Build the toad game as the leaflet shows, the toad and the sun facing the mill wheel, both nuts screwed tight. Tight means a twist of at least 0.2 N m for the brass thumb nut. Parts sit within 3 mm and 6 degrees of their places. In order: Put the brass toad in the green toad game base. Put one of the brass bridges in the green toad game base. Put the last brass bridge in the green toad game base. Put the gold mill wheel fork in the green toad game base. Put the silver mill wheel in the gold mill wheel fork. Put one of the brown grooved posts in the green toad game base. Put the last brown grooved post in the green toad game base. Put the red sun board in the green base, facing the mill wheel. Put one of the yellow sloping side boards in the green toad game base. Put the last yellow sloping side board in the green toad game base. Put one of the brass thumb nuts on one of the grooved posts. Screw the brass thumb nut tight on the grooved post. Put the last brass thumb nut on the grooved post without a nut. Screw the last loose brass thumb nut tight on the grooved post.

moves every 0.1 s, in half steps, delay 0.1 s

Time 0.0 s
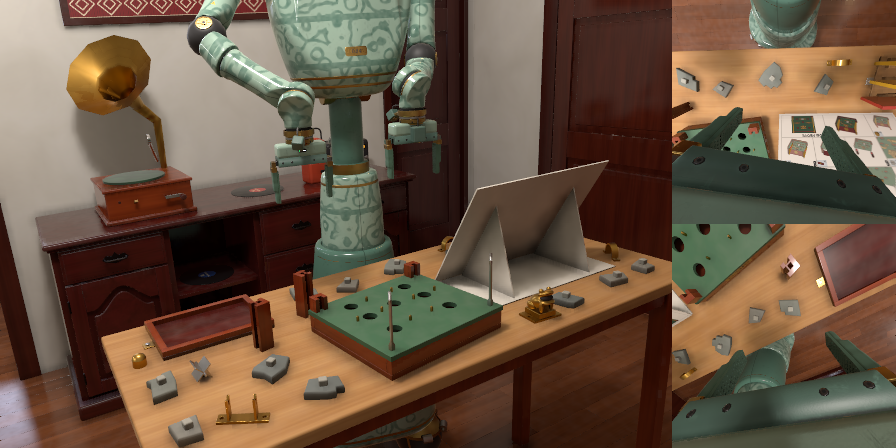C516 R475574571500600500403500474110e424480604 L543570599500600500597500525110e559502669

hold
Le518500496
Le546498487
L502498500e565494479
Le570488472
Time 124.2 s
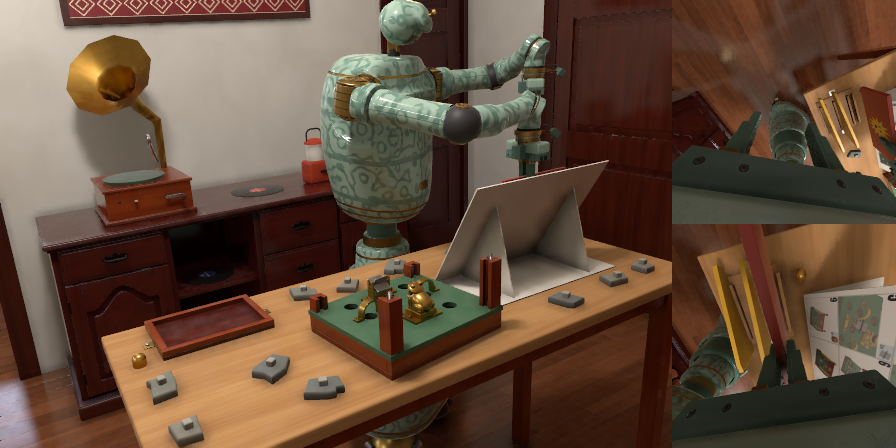C516 R625586633500600500550499413009e571532586 L653555710500600500482500402062e640523778

R498380500
R498382498
R499382496
R494388481e488426501
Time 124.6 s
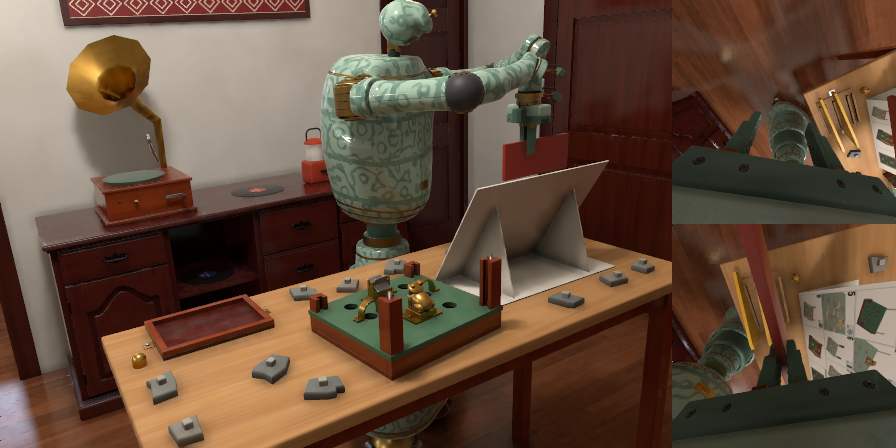C516 R625561632500600500550500413009e571513586 L653555710500600500482500402062e640523778

R482400459500498500500
R472428432
R463460408
R458486395500498502500
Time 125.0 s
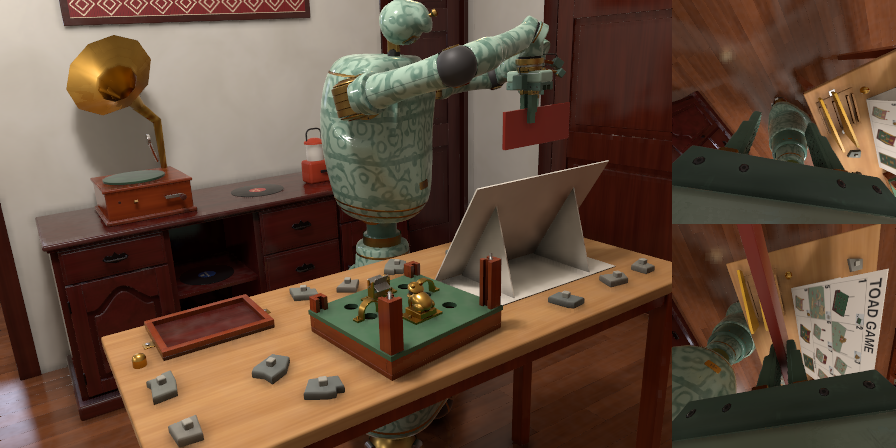C516 R621543623501600500551500414009e562504579 L653555710500600500482500402062e640523778

R454500389e433516439
R454508389498498500500e434528443
R455510391
R455510391
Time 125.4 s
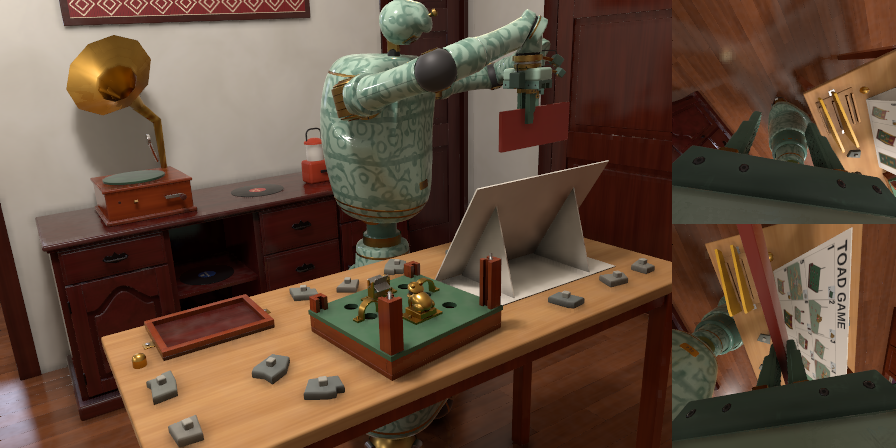C516 R612543600501600500552500415009e548509567 L653555710500600500482500402062e640523778

R455506391500498502500
R451508394
R449508395498498500500
R446508395
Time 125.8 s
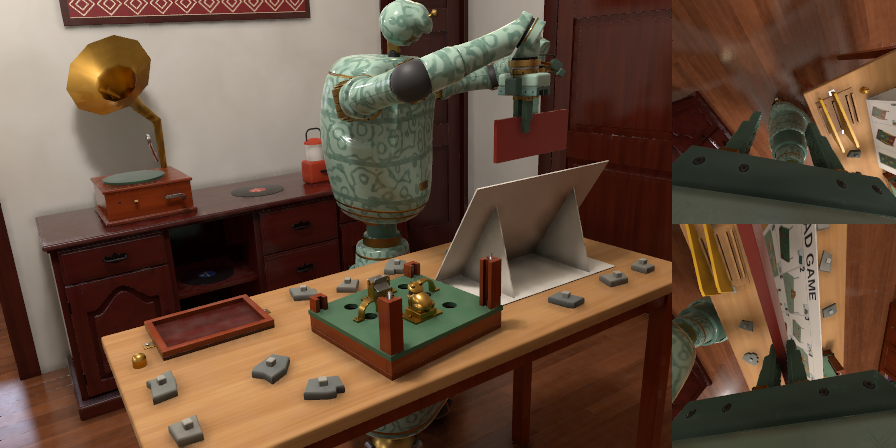C516 R602545577500600501553501415009e533512560 L653555710500600500482500402062e640523778

R444508398500498500500
R443508400e441524485
R441508401498498500500e444524488
R437508402
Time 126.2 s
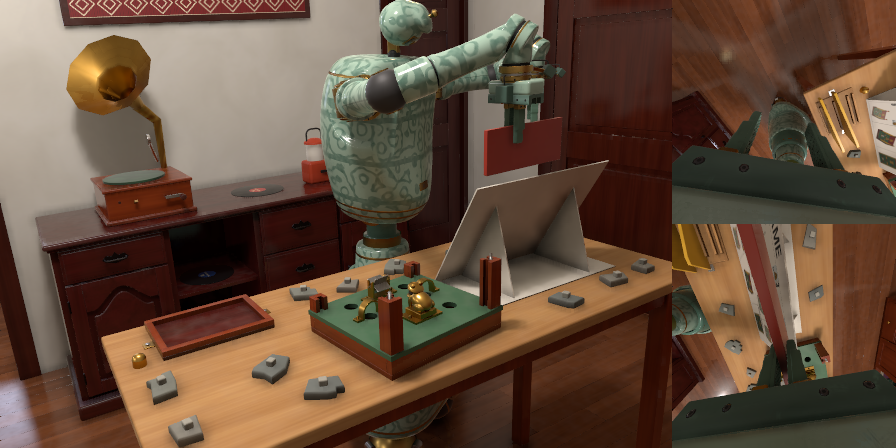C516 R589547553500600500555500416009e521517557 L653555710500600500482500402062e640523778

R434508406
R432508407500498500500e448502495
R430508407e454506498
R428506410
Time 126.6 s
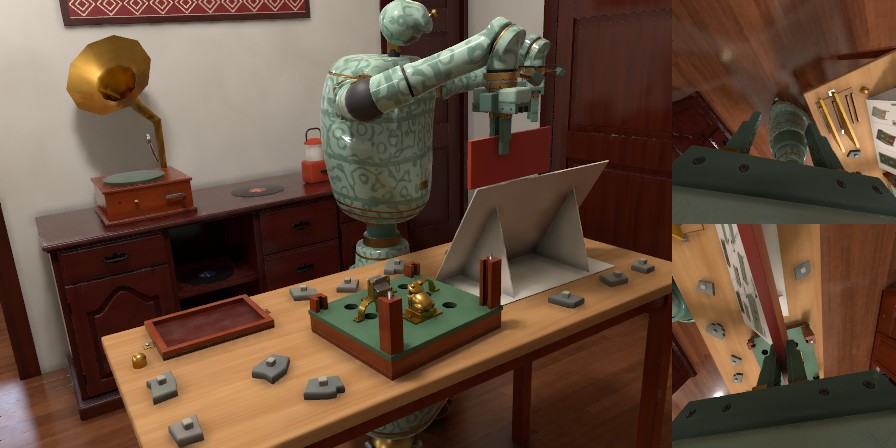C516 R576549536500600501556500417009e510519556 L653556710500600500482500402062e640523778

R424506411498498500500
R423508415
R421508413498498500500
R421508415
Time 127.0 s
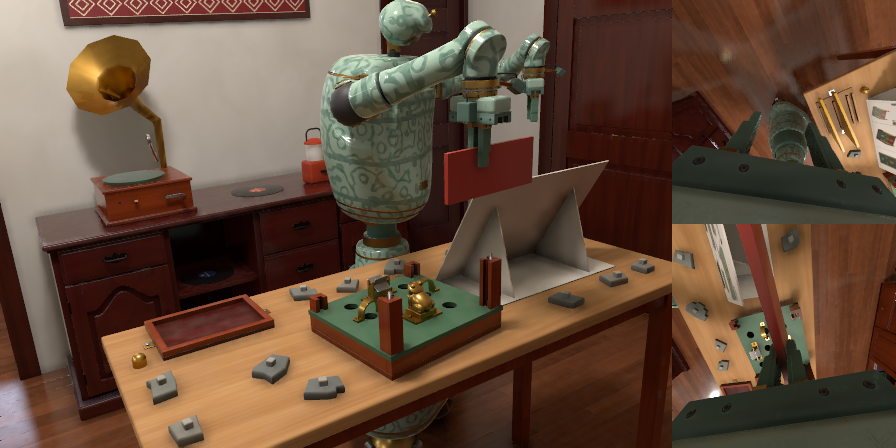C516 R560551517500600501557500418009e504521556 L653555710500600500482500402062e640523778

R423506415498498500500
R425506414
R425508414
R434526427498498500500
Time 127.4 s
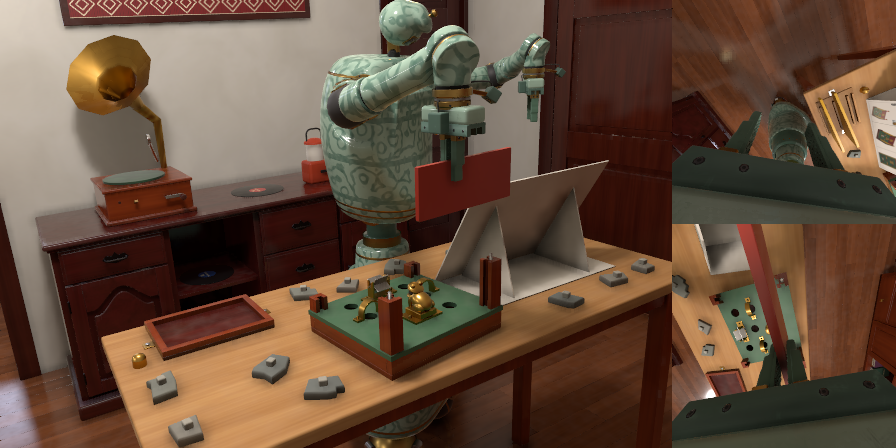C516 R544553499501600501558500418009e507521556 L653555710500600500482500402062e640523778

R449550446498498502500
R470572468
R489586486498500500500
R497580497
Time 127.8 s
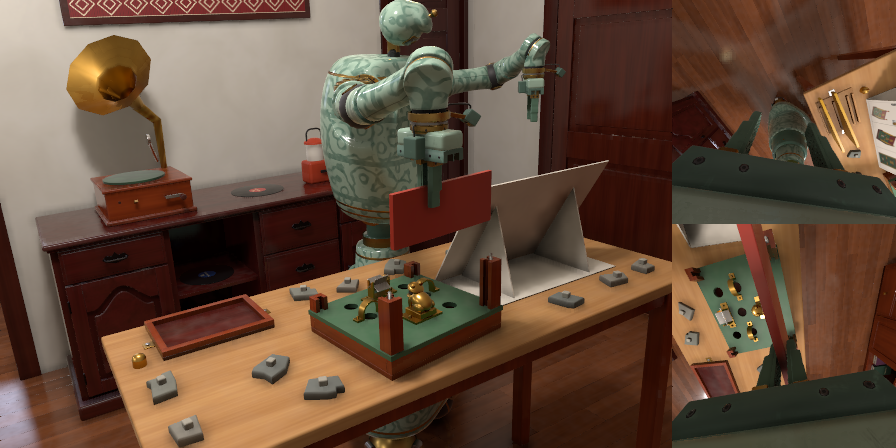C516 R535564489500600500559501419009e510525556 L653555710500600500482500402062e640523778

R500564500
R502538502
R502516502
hold
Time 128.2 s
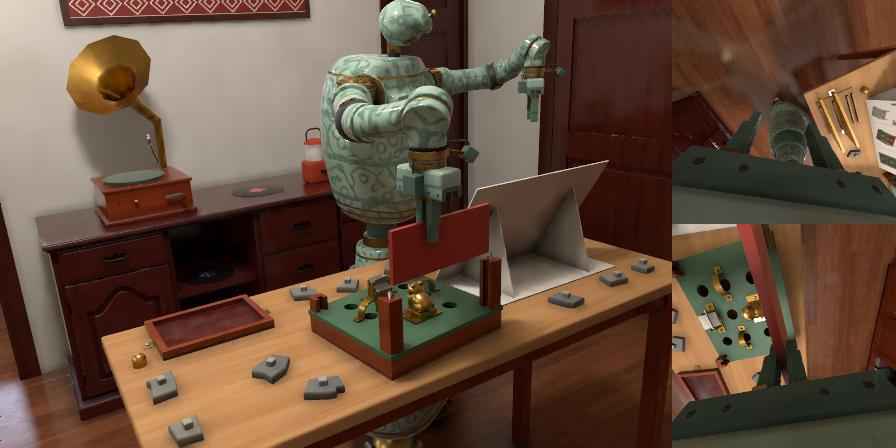C516 R535576489500600500559500419009e508529556 L653555710500600500482500402062e640523778

hold
hold
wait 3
R500500502
R500504502
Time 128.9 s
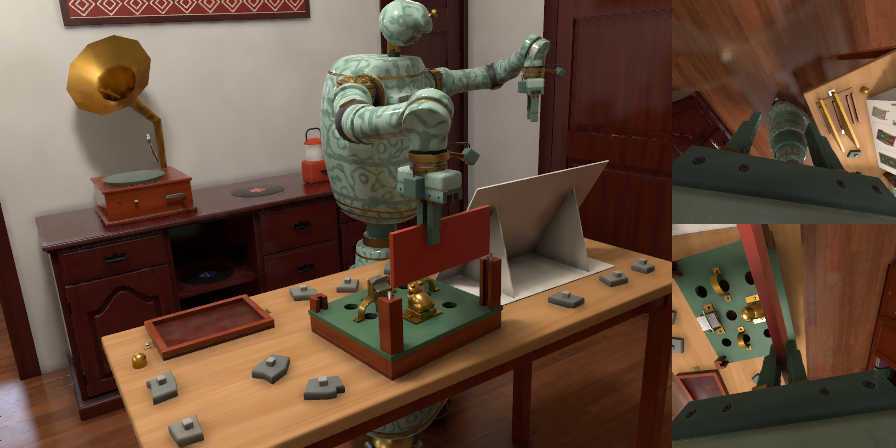C516 R535576489500600500559500419009e508529556 L653555710500600500482500402062e640523778

R500508502500500498500
R500510502
R500510502
R500510502
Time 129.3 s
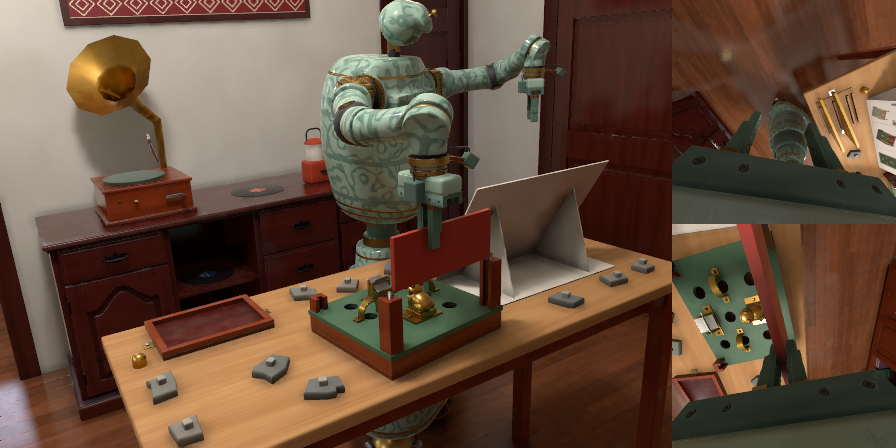C516 R535579489501600500558499419009e507530556 L653555710500600500482500402062e640523778

R500510500
R498508500
R500508502
R500508502
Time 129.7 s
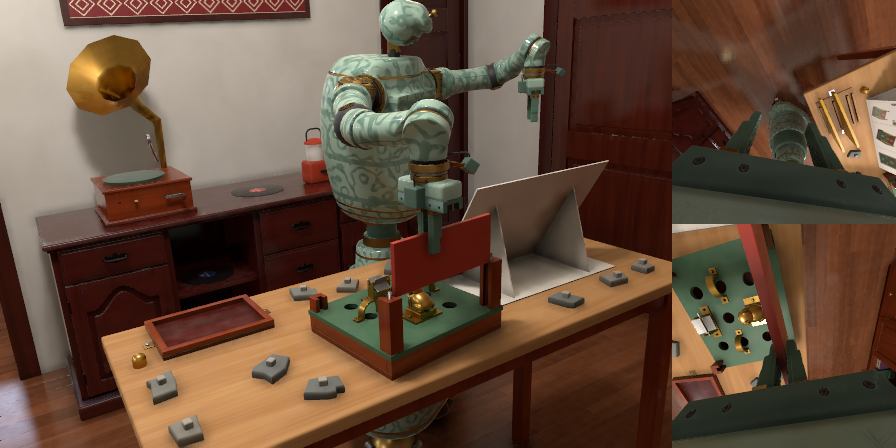C516 R535581489501600500558499419009e507531556 L653555710500600500482500402062e640523778

R500508500
hold
hold
R498498502
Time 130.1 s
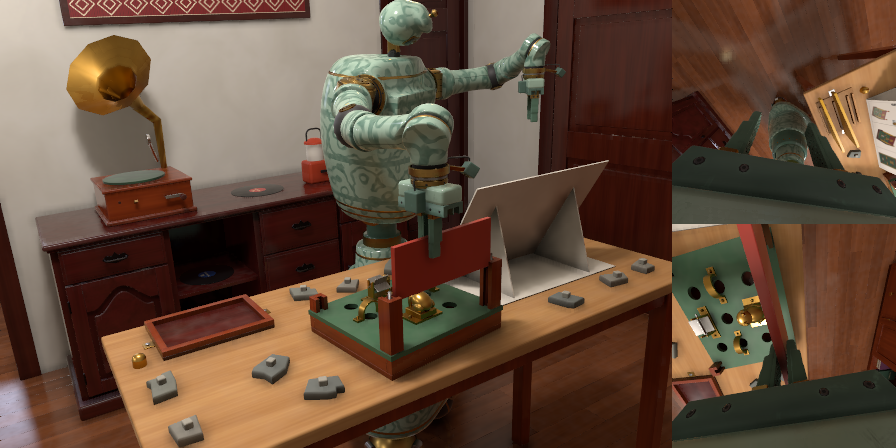C516 R535582489501600500559499419009e507532556 L653555710500600500482500402062e640523778

hold
hold
R500518500
R500540500
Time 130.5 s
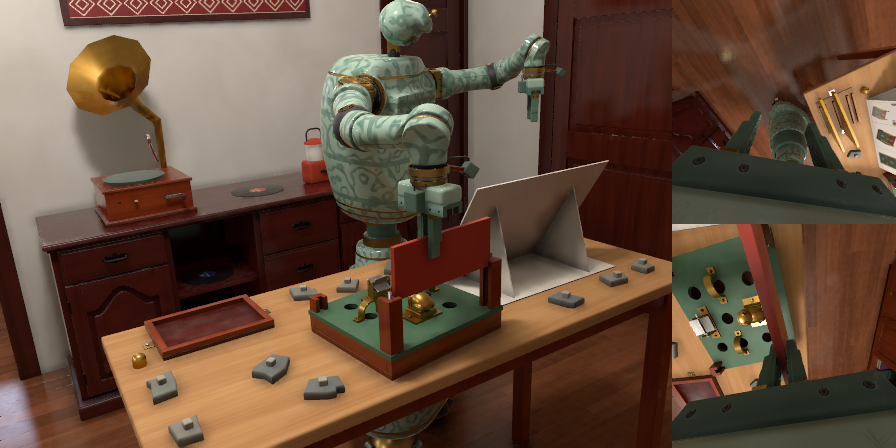C516 R535584489501600500559499419009e507532556 L653555710500600500482500402062e640523778

R500552500
R498554500
R498556502
R498554502500500498500
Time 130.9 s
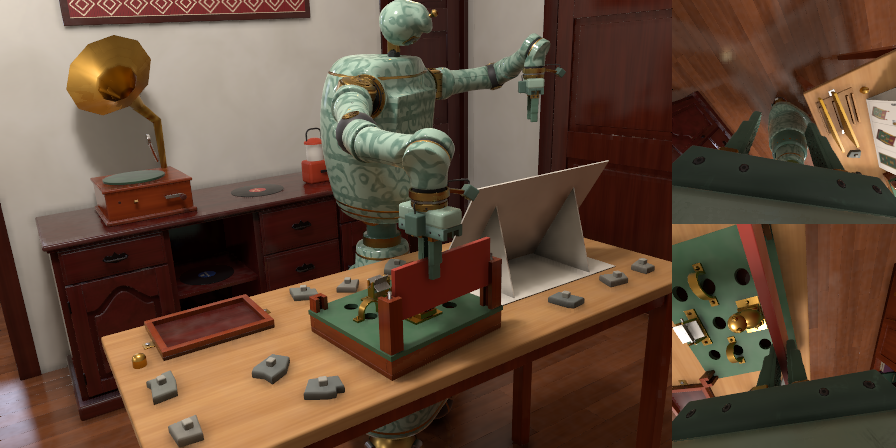C516 R535595489501600500559499419009e508537557 L653555710500600500482500402062e640523778

R498548500
R500538500
R500526502
R498516502
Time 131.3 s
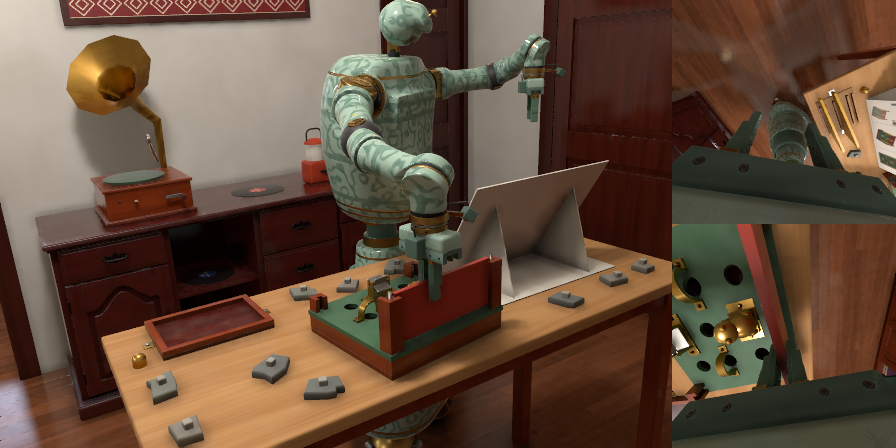C516 R535605489501600499558499419009e511540558 L653555710500600500482500402062e640523778

R500508500
R500502500
hold
hold
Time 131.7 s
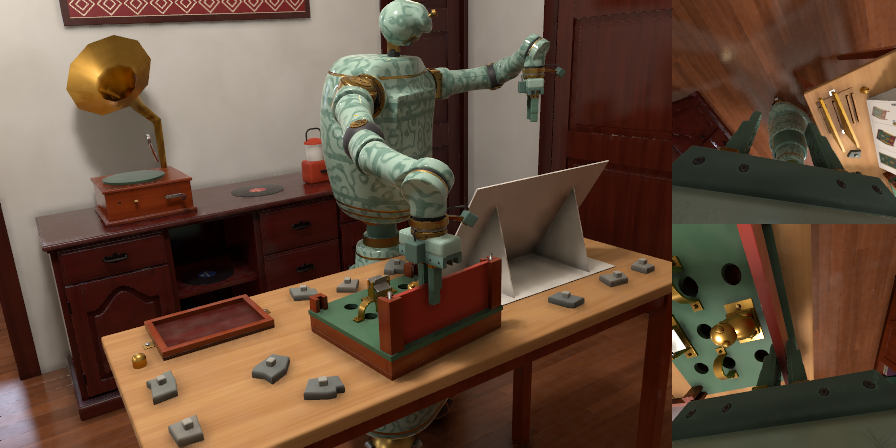C516 R535605489501600500558499419009e511541558 L653555710500600500482500402062e640523778

R500500500
hold
hold
hold
R500498500
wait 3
R498498500500500500516
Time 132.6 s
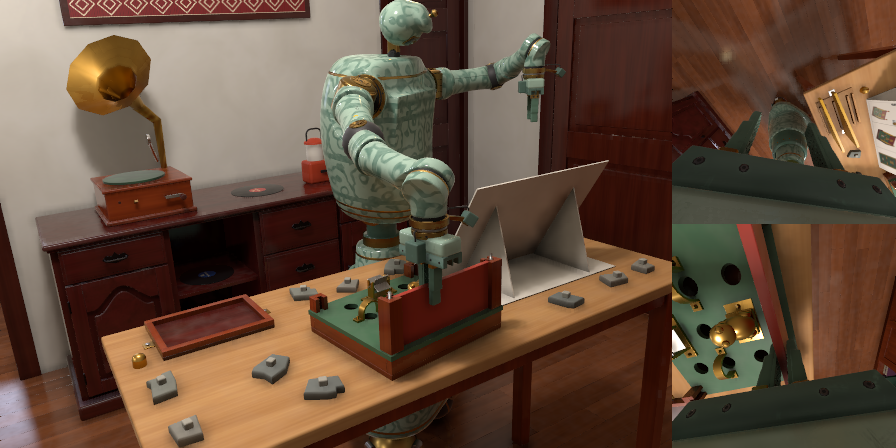C516 R535605489501600499558499419009e511541558 L653555710500600500482500402062e640523778

R498500500
hold
hold
R500498502
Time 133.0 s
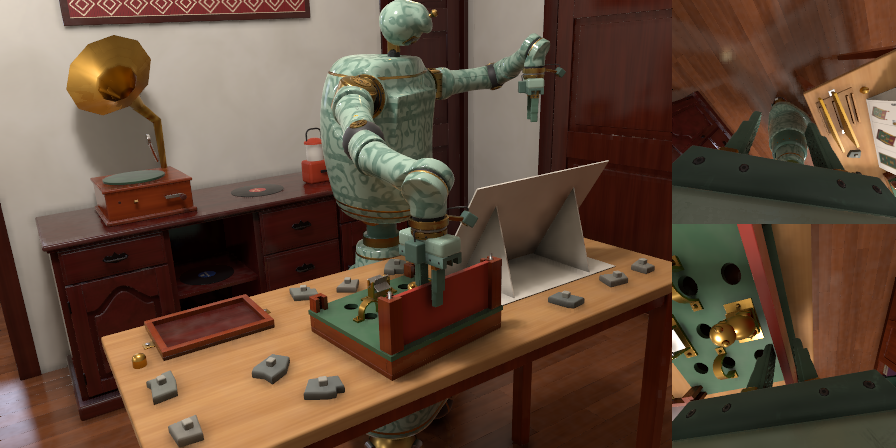C516 R535605489501600499558499419025e511541558 L653555710500600500482500402062e640523778

R500486502
R500466500
R500448500
R498436500
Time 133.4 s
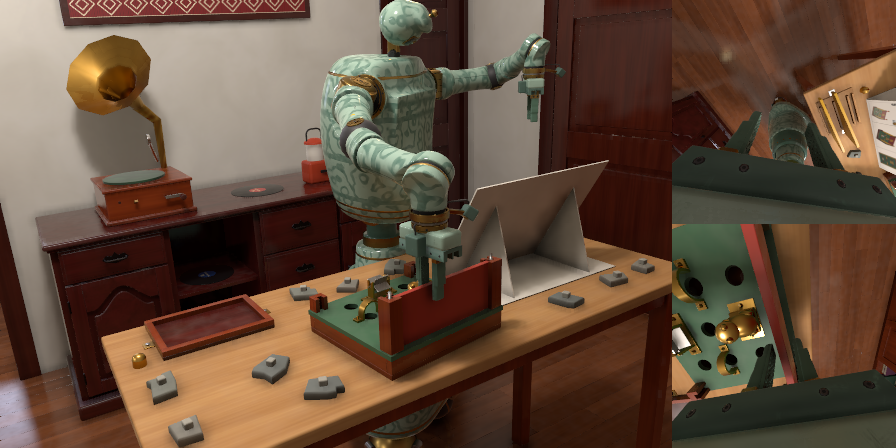C516 R535597489501600499558499419025e509539557 L653555710500600500482500402062e640523778

R498422500
R500404500
R501394504
R502388508
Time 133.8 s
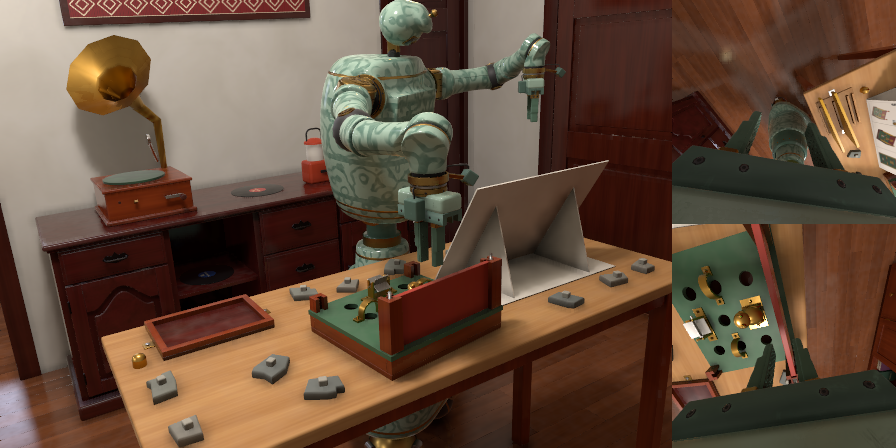C516 R535580490501600499559499419025e506532556 L653555710500600500482500402062e640523778

R506400525
R515418550500502500508
R520448578
R524482599
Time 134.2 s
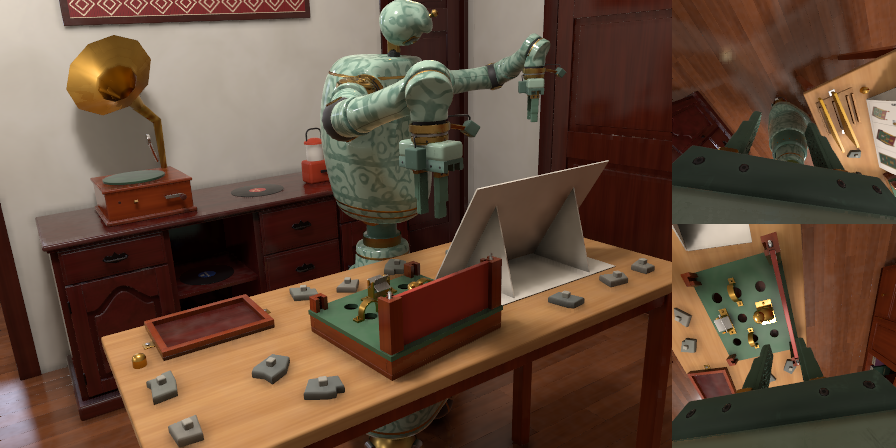C516 R538563499501600498558498418033e497527557 L653555710500600500482500402062e640523778

R529508608
R530520612504502499500
R530524612
R530524614504502499500
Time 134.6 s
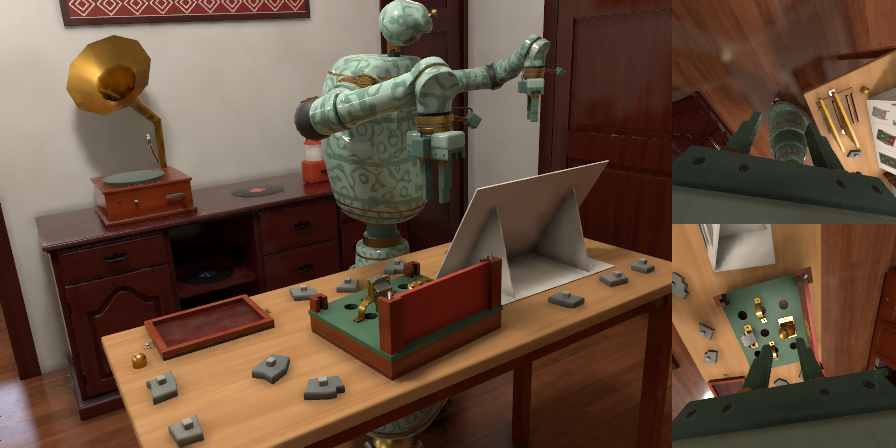C516 R544566522501600498557498418033e484526560 L653555710500600500482500402062e640523778

R530524612504502499500
R532524614
R533524611504502501500
R535524611
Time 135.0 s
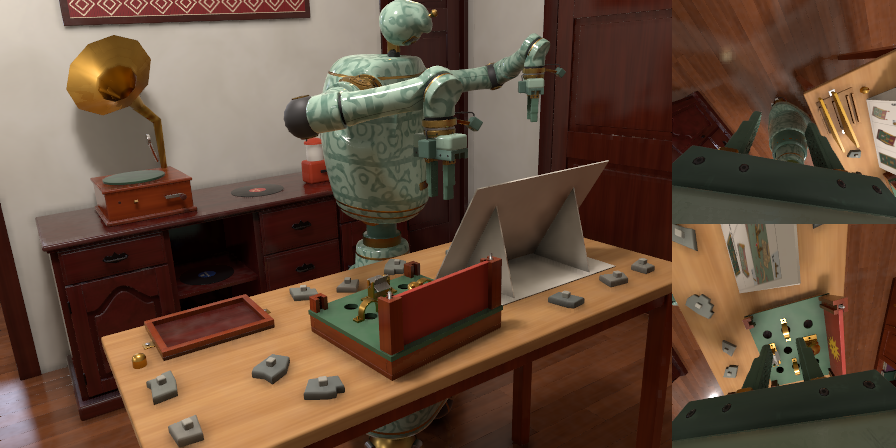C516 R551570545501600498556498417033e481526561 L653555710500600500482500402062e640523778

R537524610504502499500
R539522608e528510489
R541522608502502500500
R543522609502502500500
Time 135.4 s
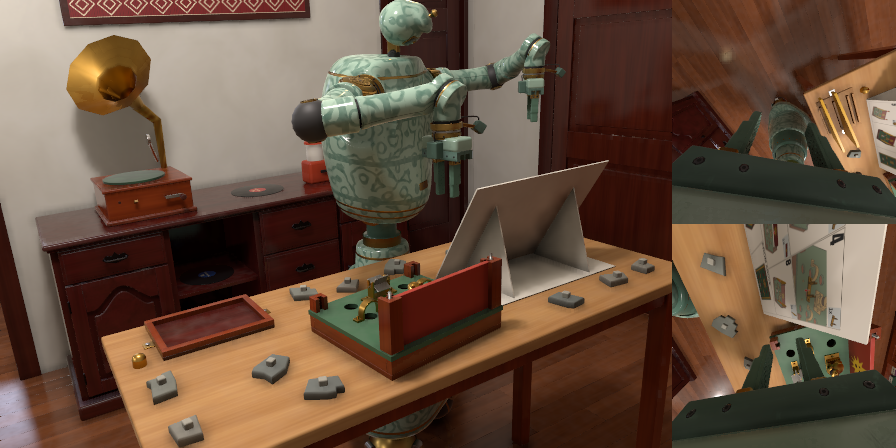C516 R560576569500600499554499416033e487529559 L653555710500600500482500402062e640523778

R545524609504502499500
R549524606504502499500
R550522603502502500500
R552522603502502500500
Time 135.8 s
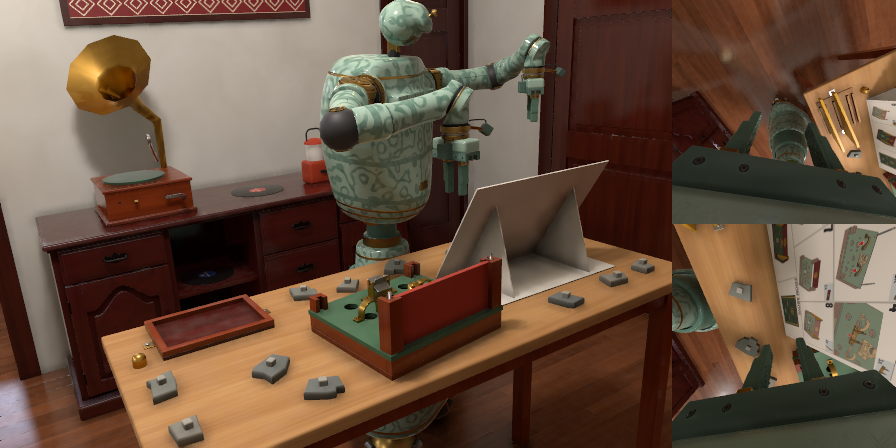C516 R570581591500600499553499415033e505534557 L653555710500600500482500402062e640523778

R552522603502502500500
R554522603502502500500
R557520600
R559520597502502500500
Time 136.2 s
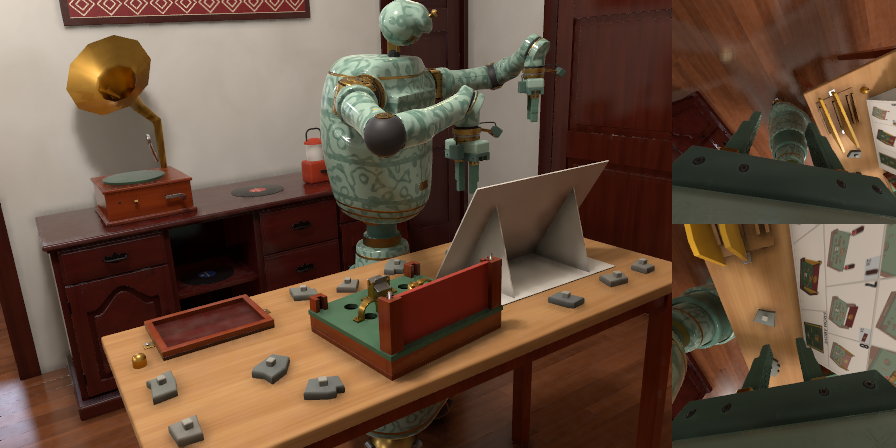C516 R582585612500600499552499415033e529539560 L653555710500600500482500402062e640523778

R561520597e611522547
R561522597502502500500e605524556
R561522597e599522564
R560522595502502498500e592520569
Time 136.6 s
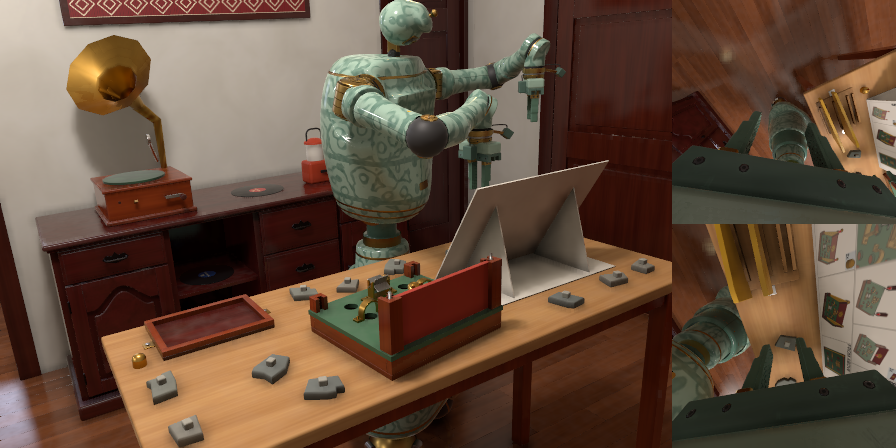C516 R593589629499600499551500414033e552542571 L653555710500600500482500402062e640523778

R562520595502502498500e585520575
R563522596502502500500e578520581
R560522591502502500500e566518583
R554522586e553520580
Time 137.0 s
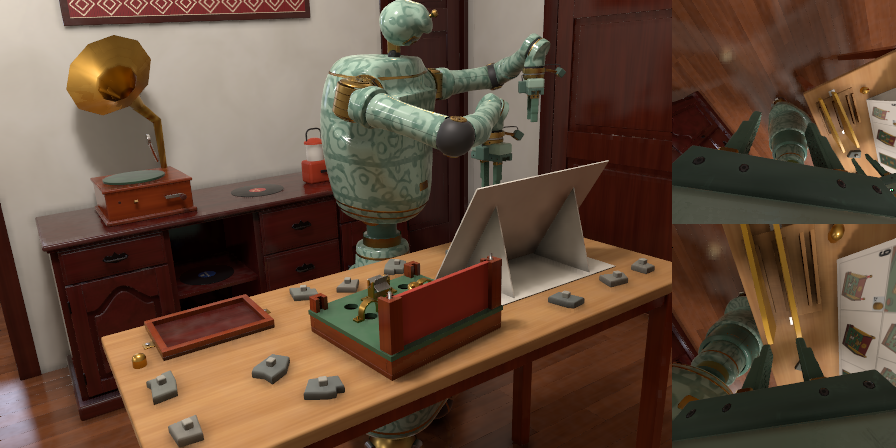C516 R606594648499600499549500413033e569546588 L653555710500600500482500402062e640523778

R541528564502502498500
R523536538
R509532514
hold
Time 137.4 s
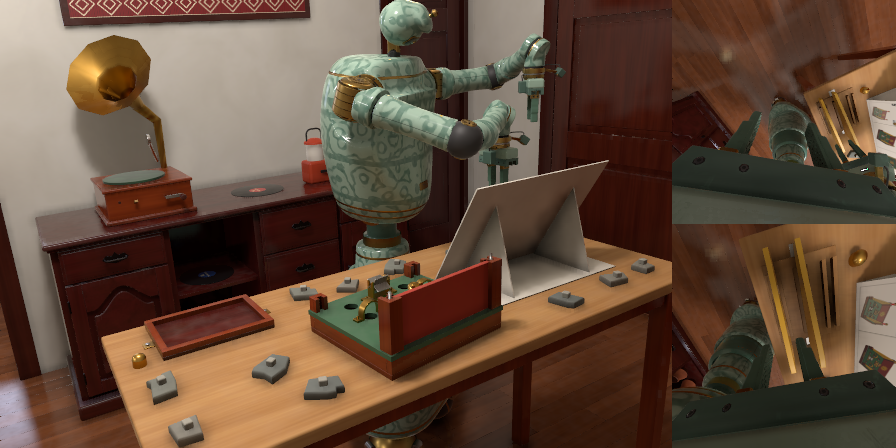C516 R612601658499600500549500413033e574550598 L653555710500600500482500402062e640523778

hold
hold
hold
R497522497500498500500
R494544493
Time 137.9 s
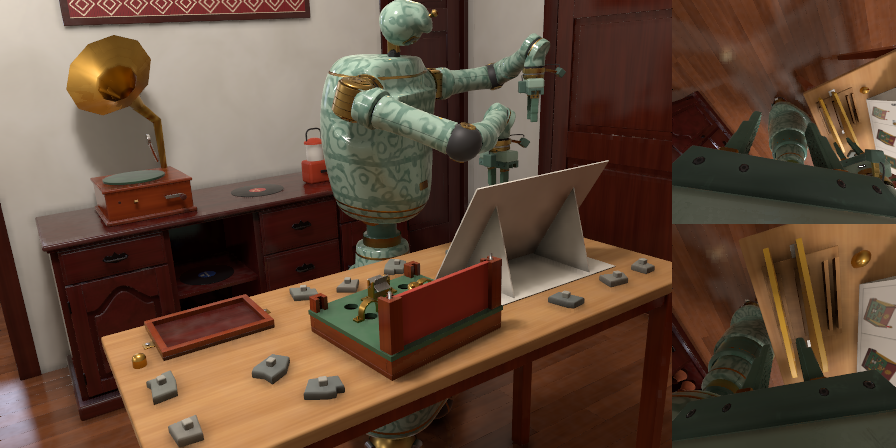C516 R613601658500600500549500413033e573552597 L653555710500600500482500402062e640523778

R495558495
R498556498e479546509
R498546500
R498532500
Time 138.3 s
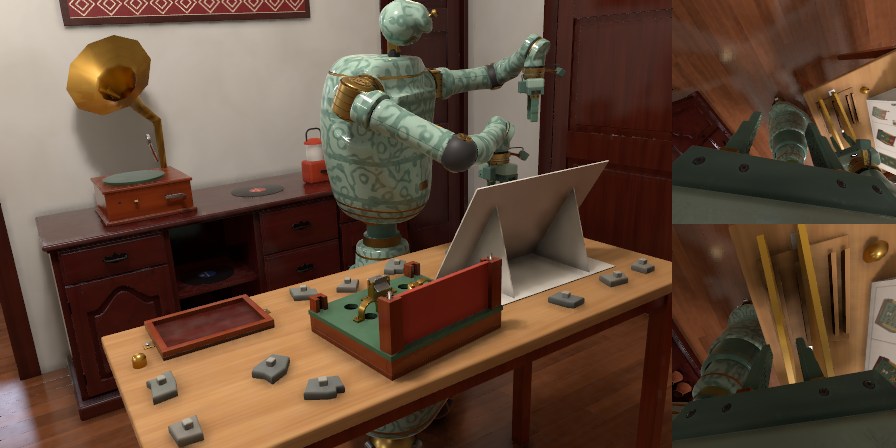C516 R612613657500600500549500413033e569561599 L653555710500600500482500402062e640523778

R498518500
hold
hold
hold
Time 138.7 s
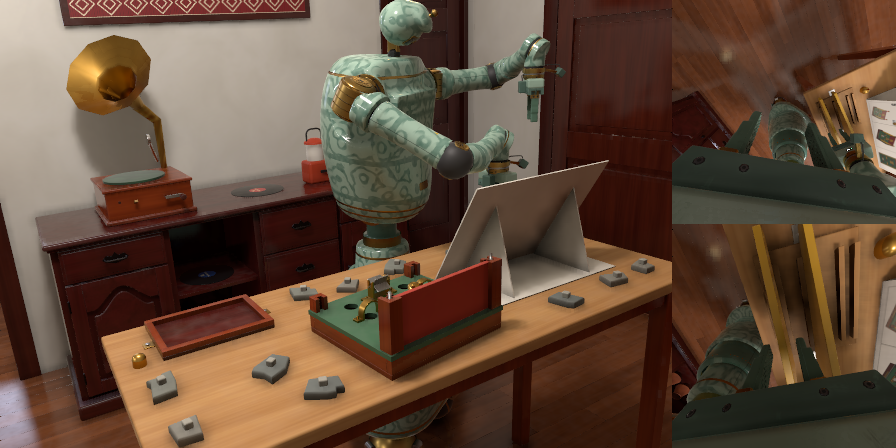C516 R612616657500600500549500413033e568562599 L653555710500600500482500402062e640523778

hold
R500498500500500500466
hold
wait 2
R500488500
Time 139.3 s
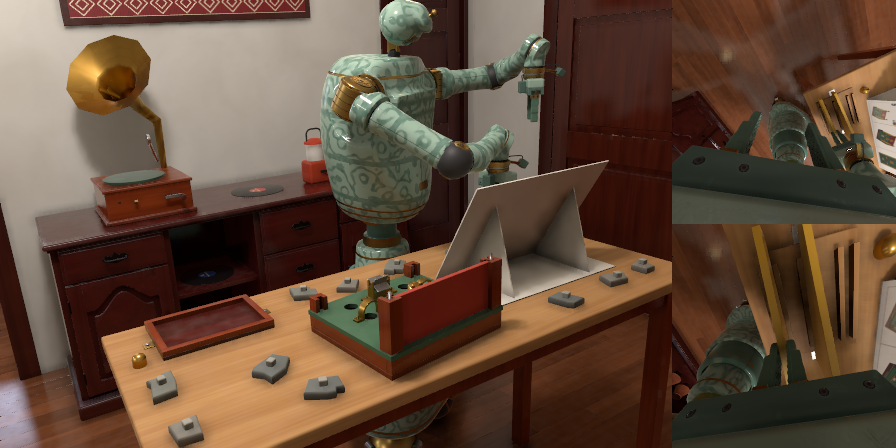C516 R612616657500600500549500413009e568562599 L653555710500600500482500402062e640523778

R500466500
R500442500
R498428500
R498412500
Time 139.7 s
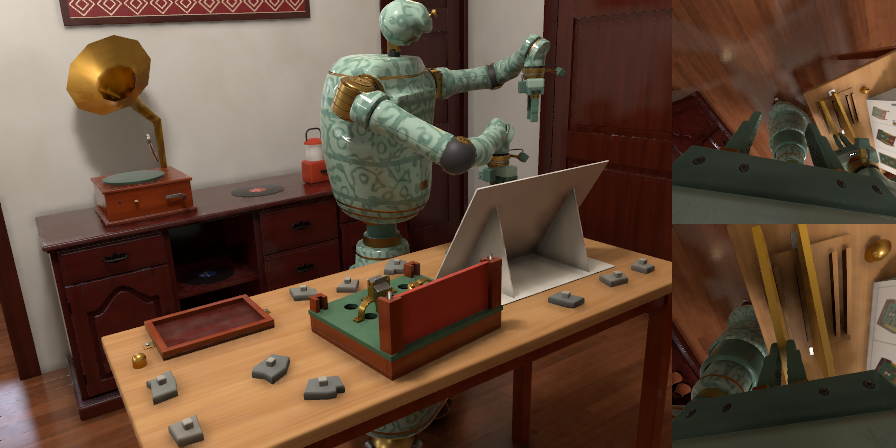C516 R612608657500600500549500413009e571555597 L653555710500600500482500402062e640523778

R500396498e524426486
R500388500e522418489
R498384500e519410492
R497384497500498500500
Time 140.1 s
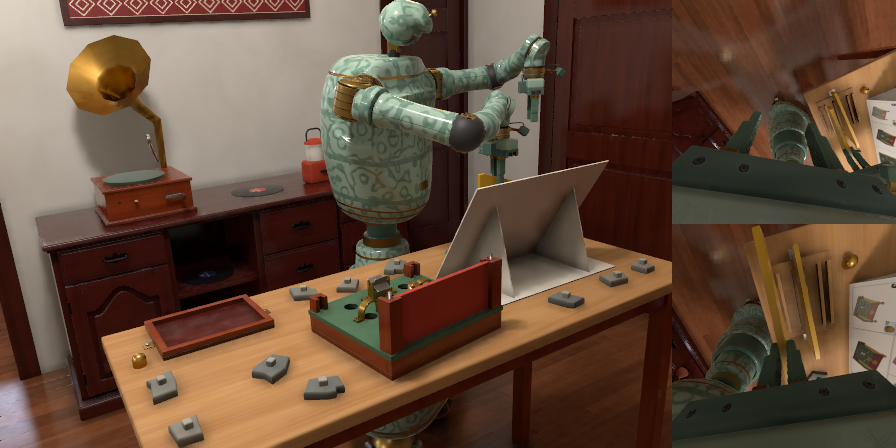C516 R612583657500600500549500413009e576538595 L653555710500600500482500402062e640523778

R496386491500496500500
R488394472500490500500
R478408448500480502500e475438461
R466432424500470502500e456464440
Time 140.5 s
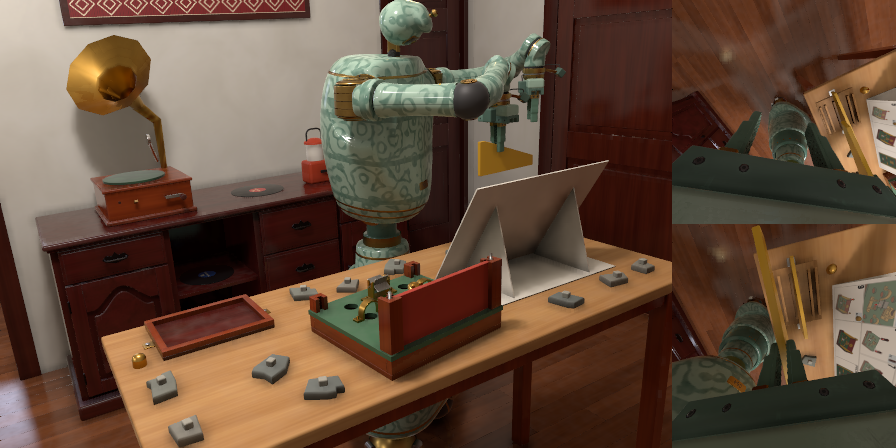C516 R609561651501600500556500417009e574521589 L653555710500600500482500402062e640523778

R460458406498464500500e443490429
R456474397498462500500e432504425
R454484396498460502500
R453486392498460502500e412498428
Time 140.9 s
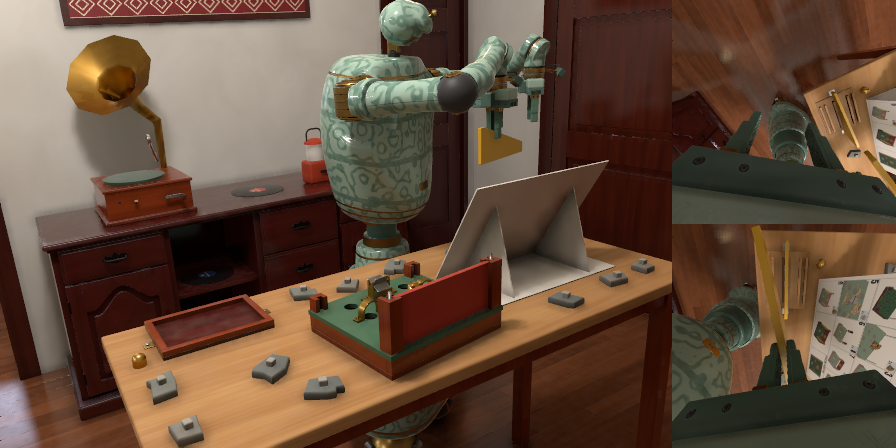C516 R602555633501600500574500433009e560520574 L653555710500600500482500402062e640523778

R453486394498460500500e405488433
R453484394498460500500e403484444
R453484394498460502500e403488452
R453486394498460502500e401486461
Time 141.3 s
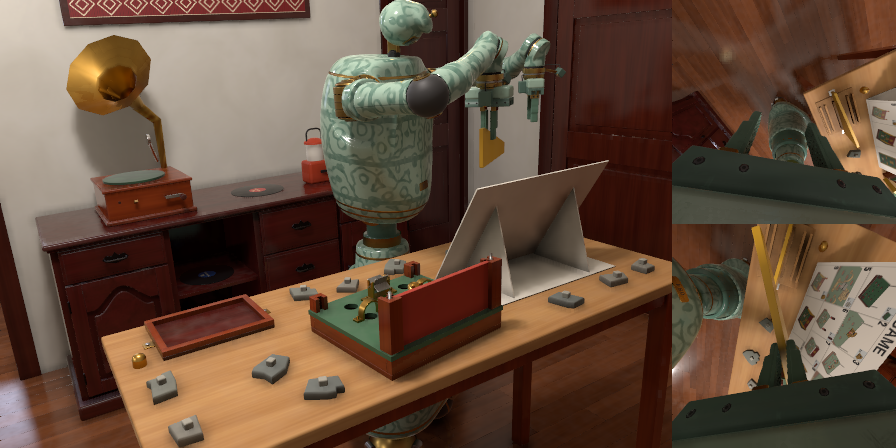C516 R591552608500600500592500460009e540518562 L653555710500600500482500402062e640523778

R455486393498460500500e401486469
R455484393498460500500e404490477
R453484394498460500500e408490484
R453484394498460500500e411492489
